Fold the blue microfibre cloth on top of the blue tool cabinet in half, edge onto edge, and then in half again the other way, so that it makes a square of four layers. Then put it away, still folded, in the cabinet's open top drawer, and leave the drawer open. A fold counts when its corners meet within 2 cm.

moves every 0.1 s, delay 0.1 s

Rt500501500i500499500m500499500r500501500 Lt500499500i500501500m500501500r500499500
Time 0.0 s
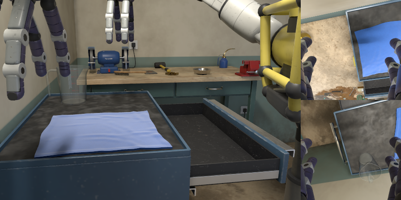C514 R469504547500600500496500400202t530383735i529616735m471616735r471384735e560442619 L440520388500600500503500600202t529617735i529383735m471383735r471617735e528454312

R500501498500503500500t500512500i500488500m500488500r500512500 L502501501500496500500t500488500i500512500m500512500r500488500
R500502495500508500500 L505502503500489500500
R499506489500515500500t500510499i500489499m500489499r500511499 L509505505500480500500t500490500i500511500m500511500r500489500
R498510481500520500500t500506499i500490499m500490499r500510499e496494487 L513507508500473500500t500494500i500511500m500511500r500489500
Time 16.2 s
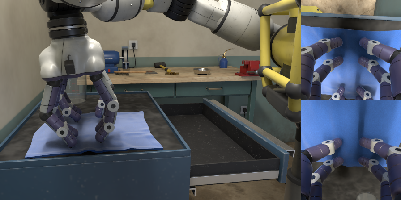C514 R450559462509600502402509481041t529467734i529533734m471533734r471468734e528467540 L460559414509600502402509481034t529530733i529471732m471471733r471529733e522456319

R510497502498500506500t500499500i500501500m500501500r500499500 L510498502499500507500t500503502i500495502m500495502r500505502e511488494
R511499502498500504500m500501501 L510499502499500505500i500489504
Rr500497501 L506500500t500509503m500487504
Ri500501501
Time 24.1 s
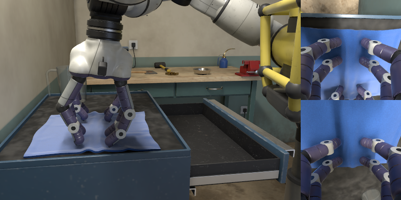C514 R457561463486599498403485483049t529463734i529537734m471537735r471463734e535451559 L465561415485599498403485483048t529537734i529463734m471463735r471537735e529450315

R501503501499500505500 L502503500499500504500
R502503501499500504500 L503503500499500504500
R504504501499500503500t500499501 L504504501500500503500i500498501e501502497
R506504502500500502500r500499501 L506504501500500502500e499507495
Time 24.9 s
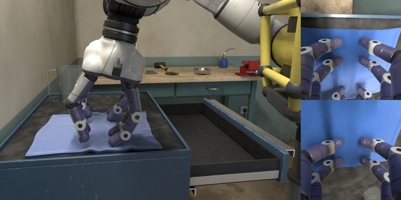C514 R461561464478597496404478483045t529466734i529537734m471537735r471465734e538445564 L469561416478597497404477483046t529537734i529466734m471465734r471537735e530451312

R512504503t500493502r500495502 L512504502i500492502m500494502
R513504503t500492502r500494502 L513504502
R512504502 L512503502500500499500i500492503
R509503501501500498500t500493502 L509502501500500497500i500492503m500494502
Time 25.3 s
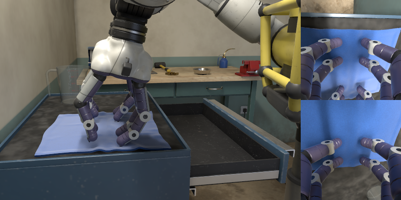C514 R466560465478597496404477483047t529464734i529537734m471537735r471464734e540442566 L474560417477597497404477483047t529537734i529465734m471464734r471537735e531451311

R504500501501500496500t500493502r500494501 L504500500500500496500m500494502
R500499500501500494500 L500499500501500494500i500493502m500495501
R499498500501500494500 L499498500501500494500i500495501
R498498499502500494500t500499500r500501500 L498497499501500494500m500499500
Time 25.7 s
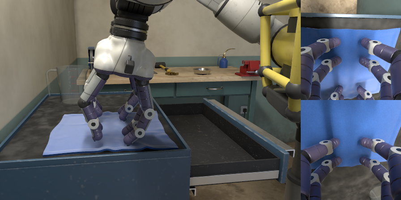C514 R468560465484599497403484483054t529458736i529537734m471537735r471459735e539445565 L476560417484599497403484483053t529537734i529459736m471459736r471537735e530452311

R497497499502500494500t500502499r500503499 L497497499501500494500i500500499m500503499
R493499498502500494500t500504499r500504499 L494499499501500493500i500504499m500504499
R490501498501500494500t500504499 L491501499501500493500i500505498m500504499
R488500498501500494500t500503499e492513484 L488500498501500494500e495504504
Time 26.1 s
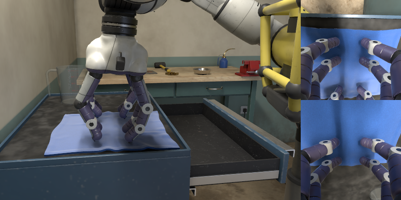C514 R466559465493600499402493482051t529460735i529537734m471537735r471462735e535450561 L475559417493600499402493483053t529537734i529459736m471461735r471537735e528454312

R488500498501500494500 L487500497501500495500i500503499e495503504
R491500498501500496500t500501500 L490500498501500496500
R495501499 Li500501500
L499500500
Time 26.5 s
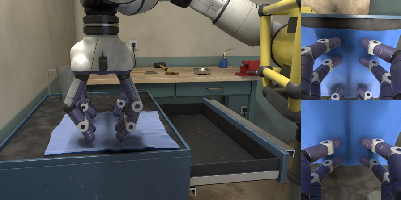C514 R462559464501600500402501482049t529462734i529537734m471537735r471462734e533455556 L471559416501600501401501483049t529537734i529463734m471462735r471537735e526456314

hold
hold
R502503501500502500500t500512500i500488500m500488500r500512500 L501503500500501501500t500488500i500511500m500512500r500488500
R506505502500504500500 L504505501500503500500
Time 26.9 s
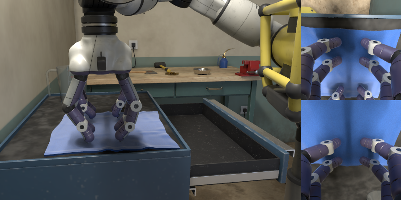C514 R462559464500600500402500483048t529463735i529537734m471537735r471463734e533455556 L471559416500600500401500483048t529537734i529463734m471463735r471537735e526456313

R510503502t500512500i500488500m500488500r500512500 L507503502t500488500i500512500m500512500r500488500
R511501502t500503499i500495499m500495499r500505499 L509501502t500495500i500505500
R512500502t500512496i500483494m500483494r500517494 L509500502t500496500i500505500m500505500r500496500
R511500502t500504498i500495498m500494498r500505498 L508500502t500498499i500503499m500504499r500496499
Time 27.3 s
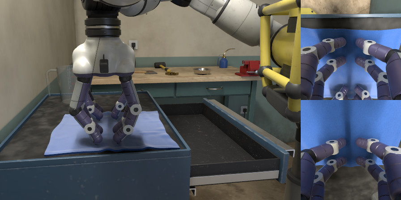C514 R466560465500600500401500486022t529476734i529524734m471524734r471476734e534453559 L474560417500600500401500486022t529523735i529475734m471476735r471524735e526456313

R508500502t500511496i500485494m500484494r500515494 L506500502t500492497i500511496m500511496r500489496
R505501502t500499501i500501501m500501501r500499501 L505501501t500498499i500503499m500503499r500497499
R503502501t500506498i500491497m500491497r500509497 L502502501t500495499i500507498m500508498r500493498
R501502500t500496502i500505503m500504503r500496503 L500503500t500504502i500496502m500495502r500505502
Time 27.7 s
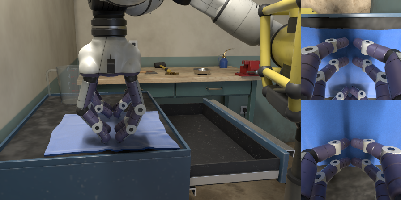C514 R470560466500600500401500486002t529485732i529512730m471512730r471487730e534452561 L476560417500600500401500486010t529518733i529482732m471483733r471517732e527456313

R500503500t500494503i500509504m500509504r500491504 L500503500i500496502r500505502
R500503500r500491504 L500503500
R500504500e500499497 L500503500
R500504500 L500503500
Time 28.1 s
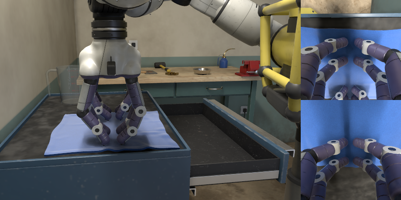C514 R470562466500600500401500486015t529479734i529520734m471520734r471480734e534452561 L476561417500600500401500486016t529521734i529479734m471479734r471521734e526456313

R500503500 L500503500
L500503500
R500503500i500502501r500499501
Rm500502501 Li500499501m500499501
R500502500r500498501
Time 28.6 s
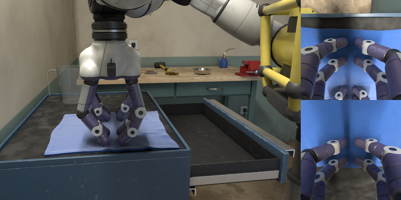C514 R470562466500600500401500486016t529479734i529520734m471521734r471480734e534452560 L476562417500600500401500486016t529521734i529479734m471479735r471521734e526456313

Lr500501501
Ri500501500m500501500r500500501 Li500500501m500500501
R500503500t500506498i500492497m500492497r500508497 Lt500494498i500509497m500509497r500491497
Rt500511496i500484494m500484494r500517494 Lt500488496i500518493m500518493r500482493
Rt500514494i500479492m500479491r500521491 Lt500485494i500521491m500521491r500478491
Rt500510496i500486494m500486494r500514494 L500502500t500491497i500512495m500512495r500488495
Rt500503500i500495499m500491497r500509497 Lt500497499i500503499m500506498r500494498
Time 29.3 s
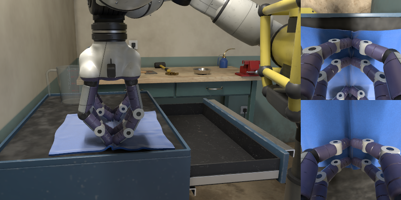C514 R470563466500600500401500486000t529489731i529508730m471512731r471489731e534452561 L476563417500600500401500486000t529512731i529492730m471490731r471510731e526456313

R500502500t500500501i500499501m500495499r500505499 L500502500t500500501i500500501m500502500r500498500
R500503500t500499501i500501501m500497500r500502500 Lt500501501i500498502m500500501r500500501
Rt500499501i500502501m500498500r500501500 Lt500501501i500497502m500499501r500501501
Rt500498502i500503502m500500501r500500501 L500503499t500502501i500497502m500499501r500501501
Rt500499501i500501501m500499500r500501500 Lm500499501r500501501
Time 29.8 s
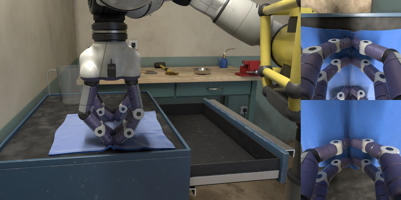C514 R470563466500600500401500486000t529488733i529512732m471513733r471488733e534452561 L476562418500600500401500486000t529513733i529489732m471488733r471512732e526456313

Rt500500501i500499501m500498500r500502500 Lt500502501i500497502m500498501r500502501
Rt500502499i500496498m500494498r500505498 Lt500499502i500500502m500501502r500499502
Rt500511496i500484493m500482493r500517493 Li500500502
Rt500520490i500470485m500468484r500531484 L500503500t500498502i500501502m500502502
Rt500523488i500466481m500463480r500536480 Lt500496500i500503501m500504500r500496500
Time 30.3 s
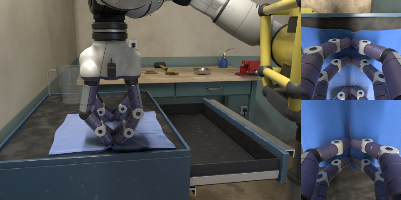C514 R470563466500600500401500486000t529490732i529509731m471509732r471491732e534452561 L476562418500600500401500486000t529512735i529489734m471489735r471512734e526456313

Rt500524487i500466481r500535480 L500504500t500495500i500504501m500505500
Rt500524488 L500503499t500495500i500505500m500506500r500495500
Lt500494500r500495500
Lt500493497i500509496m500509496r500492496
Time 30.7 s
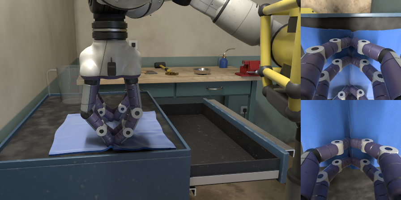C514 R470563466500600500401500486000t529490732i529509731m471509732r471491732e534452560 L476562418500600500401500486000t529510736i529490736m471490736r471511736e526456313

Ri500466481 L500504500t500481491i500526488m500526487r500474488
L500504500t500471484i500541477m500540477r500461478
L500503500t500467482i500546473m500545473r500456474
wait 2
R500497500t500519490i500471485m500470484r500530484 L500498499t500473485i500539477m500538477r500462478
R499491500t500501497i500493495m500492494r500508494 L500494499t500495493i500514490m500513490r500487490
R499490500t500481501i500518501m500518501r500482501 L500493500t500515498i500484498m500483498r500516498
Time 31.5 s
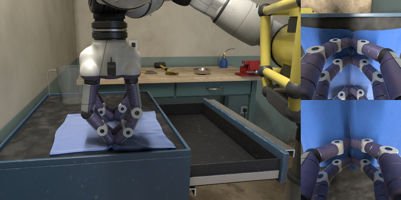C514 R470562466500600500401500486000t529490732i529509731m471509732r471491732e534452561 L476561417500600500401500486000t529509735i529490735m471491735r471510735e526456312

R500492500t500490503i500512504m500512503r500488503 L500493501t500504500i500495500m500495500r500504500
Rt500481503i500523504m500522504r500478504 Lt500513502i500484502m500485502r500514502
Rt500485501i500519502m500518502r500482502 Lt500520502i500479502m500479502r500521502
Li500480501
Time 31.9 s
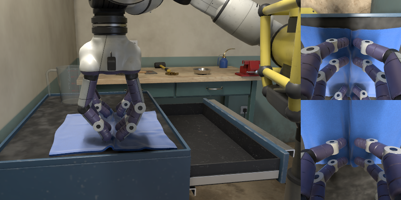C514 R470559466500600500401500486030t529471734i529527734m471527734r471473734e535451561 L476559417500600500401500486017t529521734i529479734m471479734r471521734e527455312

Rt500494500 Lt500512500
Li500495500m500495500
Rm500501500r500499500
hold
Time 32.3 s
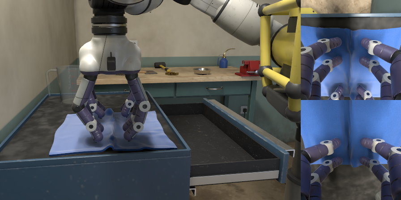C514 R470559466500600500401500486051t529462734i529538734m471538734r471462734e535451561 L476559417500600500401500486051t529538735i529462735m471462735r471538735e527455313

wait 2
R498501500t500504500i500496500m500495500r500505500 L498501500t500497499i500505499m500505499r500496499
R496503499 L496503499t500488496i500518495m500518495r500483495
R497505499t500504500i500496500m500496500r500504500 L497505499t500496499i500506498m500507498r500494499
R499505500t500505499i500492498m500492498r500508498 L499505500t500487496i500518494m500519494r500482494
R500504501t500499500i500500501m500499500r500501500 L500504500t500501501i500500501m500500501r500500501
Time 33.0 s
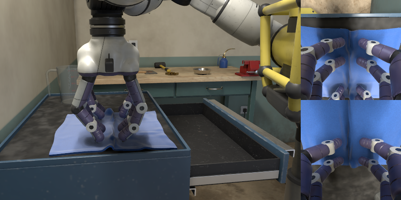C514 R469561465500600500401501486042t529467734i529534734m471533734r471467734e534453560 L475560417501600500401501486032t529531732i529473732m471473732r471528732e526456313

R500504501t500499501i500500501m500501501r500499501 L501504500t500493499i500510498m500510498r500489498
R500504500 L500505500t500508504i500488505m500487505r500512505
R500504500m500502500r500498500 L500504500
R500502500r500499500 Lt500507502m500488503
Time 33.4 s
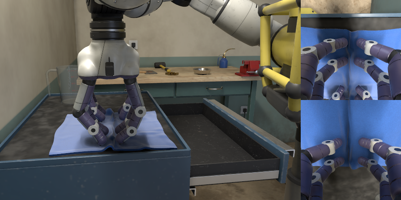C514 R469562466500600500401500486041t529466735i529533735m471532735r471468735e534453560 L475562417500600500401500486029t529529734i529475733m471475733r471526733e526457313

Ri500501500 Li500494501m500494501r500506501
Rt500500499r500499500 Lt500502500
Li500496501m500497501r500504501
Rm500502501r500499500 Lt500502501m500497501r500504501
R500503500t500501500 L500502500t500502501
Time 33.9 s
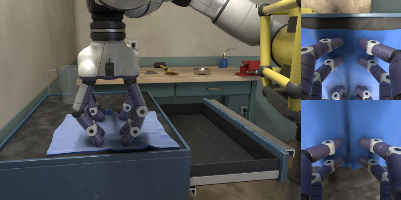C514 R469562466500600500401500486041t529466734i529533734m471533734r471467734e534453561 L475562417500600500401500486040t529533734i529467735m471467735r471532734e526457313

Ri500501500 L500503500i500497500m500497500
R500503500
Rr500498500 Lr500504501
Rr500498501 Li500497501
Rt500500501 Lt500502501
Lm500498501
Li500498501r500504501
R500504500t500501500m500500501r500501500 Lt500501500r500502500
Rt500505498i500494498m500494498r500507498 Lt500494498i500507498m500507498r500493498
Rt500509497i500488497m500488497r500512497 L499504500t500489497i500514496m500514496r500486496
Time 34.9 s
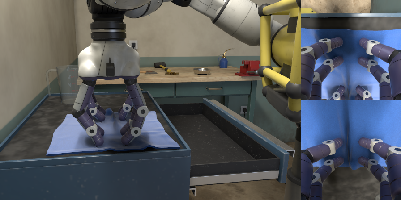C514 R469562466500600500401500486040t529468735i529533734m471533735r471467735e534453561 L476562417500600500401500486041t529533735i529466734m471466734r471533734e526457313

Rt500509497i500487496m500487496r500513496 Lt500487496i500519494m500519494r500481494
Ri500492498m500492498r500507498 Li500513496m500513496r500487496
R500502500t500502500i500499500m500499500r500501500 Lt500497500i500504500m500504500r500496500
R500502500t500499502i500503502m500503502r500497502 L500502499t500501502i500497503m500497503r500503503
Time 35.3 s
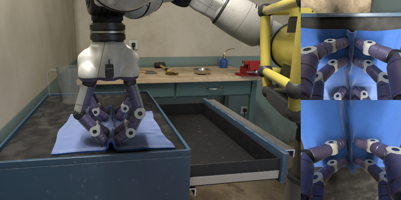C514 R469563465500600500401500486019t529477732i529521731m471520731r471479731e533454560 L475563417500600500401500486011t529520731i529484729m471484729r471515729e525457313

R500503500t500498502i500504502m500504502r500496502 Lt500502502i500495503m500494503r500505503
Rm500504502 L500503500t500502502i500496502r500504502
Ri500503502 Li500496502m500496502r500504502
Rr500497502 Lt500503502i500496502m500496502r500504502
Rm500503502
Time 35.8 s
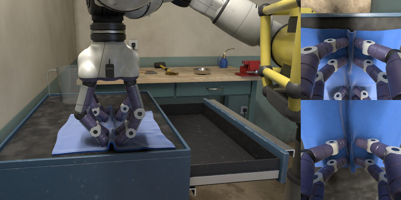C514 R469563465500600500401500486022t529477733i529524733m471523733r471476733e533454561 L475563417500600500401500486016t529520733i529479733m471479733r471520733e525457313

Rt500497501i500503501 L500504499
Rm500504501r500497501 L500504499t500504501i500496501m500496501r500504501
Rt500496501i500504501m500505501r500496501 Lt500507502i500494502m500494502r500507502
Rt500495501i500505501m500506501r500495501 Lt500508502i500492502m500493502r500508502
R500504500r500495501 Lt500508502m500493502r500507502
Rt500496502i500505502m500505502r500495502 L500504500t500507501i500493501m500494501r500507501
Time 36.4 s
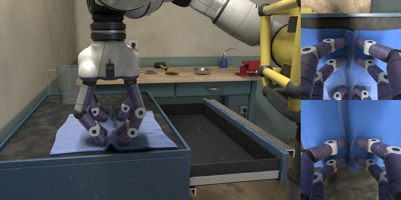C514 R469562465500600500401500486029t529473733i529527734m471527733r471474734e533453561 L475562417500600500401500486026t529526734i529474734m471474734r471526734e526457313

R500504500t500497501i500503501m500503501r500497501 Lt500502501i500498501m500498501r500502501
Rt500506498i500490497m500491497r500510497 L500504499t500495500i500506499m500506499r500494499
R500504500t500515495i500477492m500478492r500523492 L499503499t500488497i500517495m500516495r500483495
Rt500521492i500470488m500471488r500530488 Lt500482493i500526490m500526490r500474490
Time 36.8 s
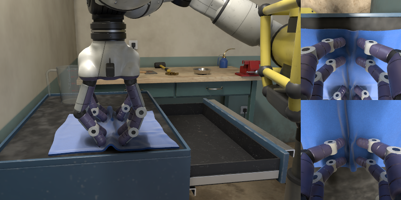C514 R469563465500600500401500486015t529479732i529518731m471519731r471482731e533454561 L475562417500600500401500486018t529522733i529479733m471479732r471521733e526457313

Rt500519492i500473488m500473488r500527488 L500503500t500481492i500528488m500527488r500472488
R500501501t500519492i500473488m500471487r500528487 L501502500t500479491i500528487m500529487r500471487
R500502500t500520492i500473487m500470487r500529486 Lt500479491i500527487m500529486r500471486
R500503500i500472486m500470486 L500503500t500478490i500528486m500530485r500470485
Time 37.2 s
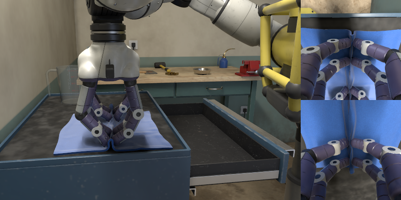C514 R469563465500600500401500486003t530484731i529512729m471514730r471486730e533454561 L475563417500600500401500486002t529516731i529489729m471487730r471513730e526457313

R500503500t500521491i500471486m500469486r500531485 Lt500478490i500529486m500531485r500469485
Rm500469485
Rt500521490r500532484
R500504500t500522490i500470485m500468484r500533484 Lt500477490r500469484
Li500530485m500532484
L499504500r500468484
Rt500522490 Lt500477489
Ri500469484
Rr500533483 Lt500477489r500468483
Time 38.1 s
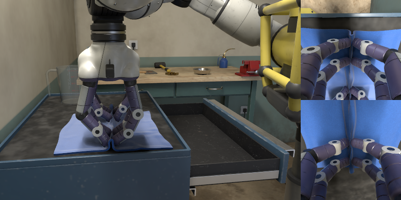C514 R469563465500600500401500486002t530484731i529512730m471514731r471487731e533454561 L475563417500600500401500486001t529515732i529488730m471487731r471512731e525457313

R499503500 L500503500501500500500m500533483
R499497500500500502500 L500497500500500502500
R500489500500500504500t500523489 L500489500500500503500
R501483501500500505500 L500483500500500504500i500531484
R500480500499500506500m500467483 L501480500500501505500r500467483
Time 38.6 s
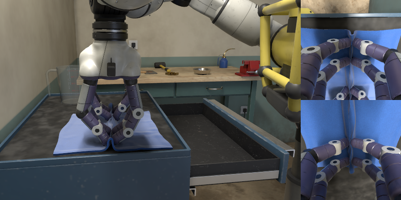C514 R469560466497600500401497486002t530485732i529512730m471514731r471487731e535451562 L475560417497600500401497486001t529515732i529488730m471487731r471513731e527455312

R499481500499500505500e510483504 L501482500500501505500
R500484500500501503500 L500486500500500504500
R500491499500500502500 L499491499
hold
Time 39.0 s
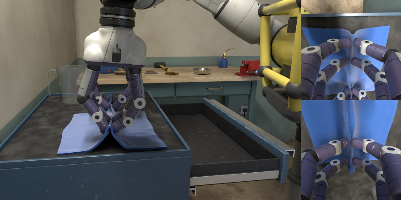C514 R468553465490600499401490486002t530485732i529512730m471514731r471487731e538445564 L475553417490599500401490486001t529515732i529488730m471487731r471513731e530453310

hold
R500500500
hold
hold
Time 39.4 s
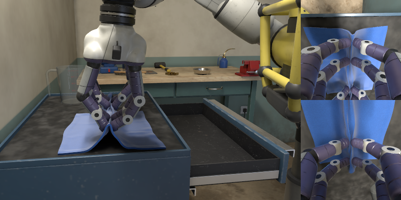C514 R468553465490599499402490486002t530485732i529512731m471514731r471487731e538445564 L475553417490600500401490486001t529515732i529488730m471487731r471513731e530453311

hold
hold
hold
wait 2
R496490500499500503500 L496490500499500504500
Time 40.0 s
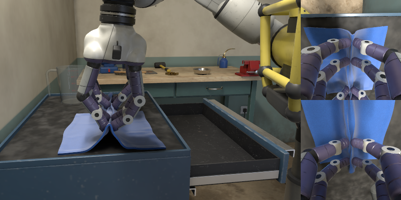C514 R468553465490599499402490486002t530485732i529512731m471514731r471487731e538445564 L475553417490600500401490486001t529515732i529488730m471487731r471513731e530453311

R491479499499500507500 L491479499498500507500e508486501
R486467499498500511500 L486468499498500511500e512481501
R481463497498500513500r500533483 L481463497498500513500e513482500
R475462496498500513500 L475463496498500513500e511484501
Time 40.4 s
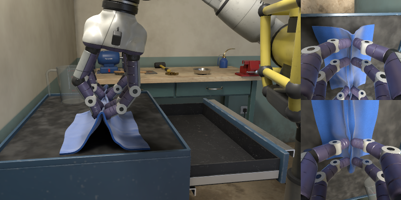C514 R462541465476597497404476486002t530485732i529513731m471514731r471487731e543438565 L469541416476597498404476487001t529516732i529489730m471487731r471513731e534447311

R472464496498500511500i500468483 L472465496498500511500e508487503
R470468496499500510500m500466483 L470468496498500510500e506489504
R470474496499500508500 L470473496498500508500e504492504
R471478495499500507500 L472478496499500507500e501494504
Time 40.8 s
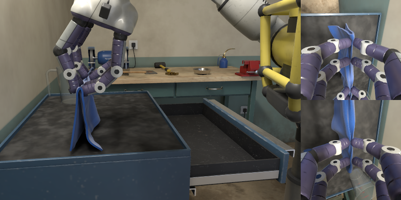C514 R449527463464593495408463487002t529485731i529513731m471514731r471487731e546434563 L456527415464593496408463488001t529516732i529489730m471487731r471513731e537442312

R474483496499500506500r500533483 L474483496499499506500e500496504
R478488497499500505500 L478487497t500476488e499497503
R483491498499500504500i500467483 L483491498500500503500e499499502
R489495499 L489495499500500503500
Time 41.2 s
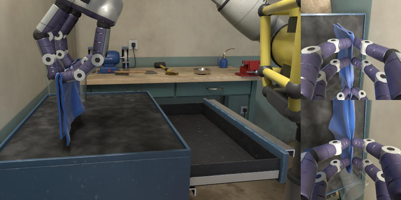C514 R439521461459591494410459487002t529485731i529513731m471514731r471487731e545435560 L446521413459591495410459487001t529516732i529489730m471487731r471513731e536441314

hold
hold
hold
R507508501 L507509501
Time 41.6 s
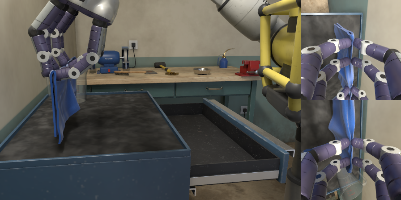C514 R438521461458590494410457487002t529485731i529513731m471514731r471487731e545435560 L445520413458591495410458487001t529516732i529489730m471487731r471513731e536441314

R514516502 L514517502500500501500
R519521502500500501500e505494508 L519522502
R521521503e507493508 L521522502
R524521503e506493509 L524522503500500500500
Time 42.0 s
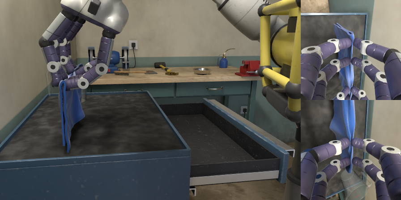C514 R445528462456590494411456488002t529485731i529513731m471514731r471487731e547432563 L452528414456590495411456487001t529516732i529489730m471487731r471513731e537443311

R526521504e506494510 L526521504
R529517505500500500500e508491510 L529517505
R533513505e510490511 L532513504
R535513506e511489510 L535512505500500500500
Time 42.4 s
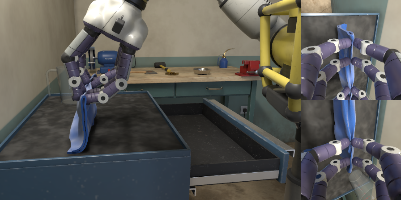C514 R457536464455589494412454488002t529485731i529513731m471514731r471487731e551428567 L464536416455589495412455487001t529516732i529489730m471487731r471513731e538443310

R535513506500500499500e511489508 L536513505
R535516505e510490507 L536516505
R535517505500500499500e509491505 L534518505499500499500
R534521505e507493503 L533521505
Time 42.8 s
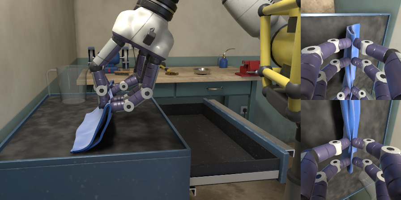C514 R472542466454588493412453488002t529485731i529513731m471514731r471487731e557423570 L479542418454588494412453487001t529516732i529489730m471487731r471513731e539441310

R532522505501500499500 L532522505500500499500
R529522504 L530522505
R527522503500500499500 L527522504500501499500e495498508
R524521504500500499500 L523521504e495497509
